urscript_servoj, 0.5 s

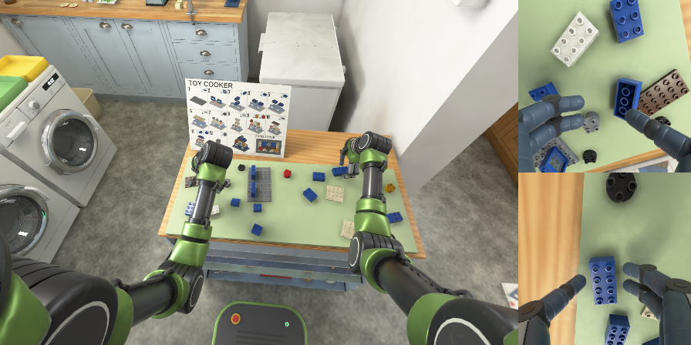R joints 9 26 73 16 -62 154, 686 -290 43, 0 0 -100, -97 -24 0, 44, tips 0 -31 145, 12 30 146, -12 30 146. L joints -7 9 103 -36 -93 -120, 543 226 75, 0 0 -100, 49 87 0, 44, tips 0 31 129, 12 -30 130, -12 -30 131. Torso joints 711. Base. Camera 106 6 826, 56 5 -83, 9 -100 0
servoj([0.1591, 0.4517, 1.2739, 0.2878, -1.0859, 2.6885]) # right
rq_move(166) # right
set_thumb([0.000, -0.031, 0.145]) # right
set_index([0.012, 0.030, 0.146]) # right
set_middle([-0.012, 0.030, 0.146]) # right
servoj([-0.1294, 0.1586, 1.7893, -0.6365, -1.6294, -2.0946]) # left
rq_move(167) # left
set_thumb([0.000, 0.031, 0.129]) # left
set_index([0.012, -0.030, 0.130]) # left
set_middle([-0.012, -0.030, 0.131]) # left
set_torso([0.711])
set_base([0.000, 0.000, 0.0000])

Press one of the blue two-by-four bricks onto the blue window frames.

servoj([0.1594, 0.4536, 1.2320, 0.2939, -1.0494, 2.6752]) # right
set_thumb([0.000, -0.032, 0.145]) # right
set_middle([-0.012, 0.029, 0.146]) # right
rq_move(166) # left
set_middle([-0.012, -0.030, 0.130]) # left
set_base([0.000, 0.000, 0.0002])
